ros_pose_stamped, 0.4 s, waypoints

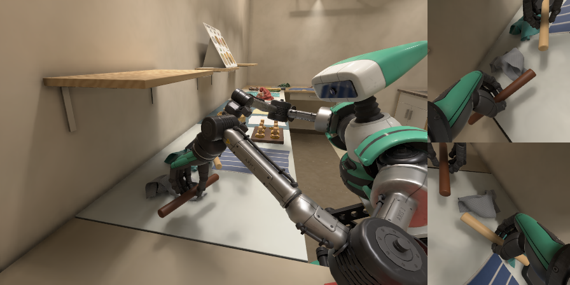R 608 13 85, 0 1 -100, 89 45 0, 19, tips 15 30 124, 20 64 125, 4 64 125, -13 62 122, -28 62 109. L 598 266 82, 0 0 -100, -89 46 0, 18, tips 15 -30 124, 21 -64 125, 4 -63 125, -13 -61 122, -28 -60 109. Base. Camera 410 784 406, 24 -91 -33, -97 -25 0
right_pose: {position: {x: 0.6076, y: 0.0128, z: 0.0850}, orientation: {x: -0.525, y: -0.851, z: -0.002, w: 0.001}}
right_gripper: {position: 0.0189}
right_thumb: {thumb_x: 0.0148, thumb_y: 0.0302, thumb_z: 0.1238}
right_index: {index_x: 0.0204, index_y: 0.0640, index_z: 0.1251}
right_middle: {middle_x: 0.0040, middle_y: 0.0641, middle_z: 0.1247}
right_ring: {ring_x: -0.0129, ring_y: 0.0622, ring_z: 0.1222}
right_little: {little_x: -0.0275, little_y: 0.0620, little_z: 0.1091}
left_pose: {position: {x: 0.5985, y: 0.2657, z: 0.0817}, orientation: {x: 0.518, y: -0.855, z: 0.000, w: 0.002}}
left_gripper: {position: 0.0185}
left_thumb: {thumb_x: 0.0153, thumb_y: -0.0299, thumb_z: 0.1240}
left_index: {index_x: 0.0212, index_y: -0.0640, index_z: 0.1248}
left_middle: {middle_x: 0.0041, middle_y: -0.0627, middle_z: 0.1254}
left_ring: {ring_x: -0.0125, ring_y: -0.0615, ring_z: 0.1216}
left_little: {little_x: -0.0277, little_y: -0.0600, little_z: 0.1094}
base: {forward: 0.0000, left: 0.0000, turn_left: 0.000}

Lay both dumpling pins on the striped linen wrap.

right_pose: {position: {x: 0.6053, y: 0.0066, z: 0.0883}, orientation: {x: -0.635, y: -0.772, z: 0.000, w: -0.002}}
right_gripper: {position: 0.0042}
right_thumb: {thumb_x: 0.0137, thumb_y: 0.0396, thumb_z: 0.1211}
right_index: {index_x: 0.0203, index_y: 0.0581, index_z: 0.1235}
right_middle: {middle_x: 0.0040, middle_y: 0.0627, middle_z: 0.1242}
right_ring: {ring_x: -0.0124, ring_y: 0.0602, ring_z: 0.1219}
right_little: {little_x: -0.0279, little_y: 0.0618, little_z: 0.1091}
left_pose: {position: {x: 0.5902, y: 0.2635, z: 0.0852}, orientation: {x: 0.629, y: -0.777, z: 0.000, w: 0.002}}
left_gripper: {position: 0.0039}
left_thumb: {thumb_x: 0.0147, thumb_y: -0.0400, thumb_z: 0.1211}
left_index: {index_x: 0.0210, index_y: -0.0586, index_z: 0.1233}
left_middle: {middle_x: 0.0043, middle_y: -0.0593, middle_z: 0.1234}
left_ring: {ring_x: -0.0129, ring_y: -0.0593, ring_z: 0.1210}
base: {forward: 0.0000, left: 0.0002, turn_left: 0.000}
